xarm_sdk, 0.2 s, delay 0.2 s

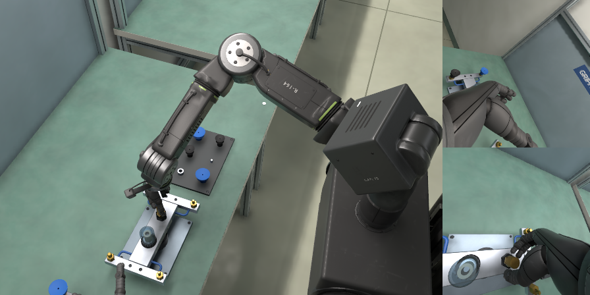R 505 -106 925, -28 31 -91, 60 -68 -41, 29, tips 12 18 105, 20 60 105, 5 60 105, -8 34 56, -18 33 50. L 501 180 1135, 63 -77 -6, -69 -60 41, 81, tips 13 10 103, 18 -89 104, 3 -89 105, -11 -90 102, -24 -88 86. Base. Camera 219 430 1942, 14 -59 -79, -97 -24 1
right.set_servo_cartesian([504.7, -106.1, 925.3, -155.5, 0.0, 41.7])
right.set_gripper_position(306)
right.move_thumb(12.5, 18.5, 104.5)
right.move_index(20.2, 60.1, 105.4)
right.move_middle(5.2, 60.1, 105.0)
right.move_ring(-8.2, 34.0, 55.5)
right.move_little(-17.8, 32.6, 49.8)
left.set_servo_cartesian([500.9, 179.8, 1135.1, 98.0, -65.6, 32.0])
left.set_gripper_position(850)
left.move_thumb(12.7, 10.3, 103.3)
left.move_index(17.7, -89.0, 104.3)
left.move_middle(3.4, -89.5, 105.3)
left.move_ring(-10.6, -90.1, 102.1)
left.move_little(-23.6, -87.9, 85.7)
base.move(0.0, 0.0, 0.0)

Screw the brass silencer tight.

right.set_servo_cartesian([503.9, -105.1, 925.2, -155.9, -0.2, 104.0])
right.set_gripper_position(305)
right.move_thumb(12.4, 18.8, 104.5)
right.move_index(20.2, 59.5, 105.4)
right.move_middle(5.2, 59.9, 104.9)
right.move_ring(-8.2, 34.0, 55.6)
right.move_little(-17.6, 32.7, 49.9)
left.set_servo_cartesian([501.1, 179.7, 1135.2, 98.0, -65.7, 32.0])
base.move(-0.1, -0.1, 0.0)
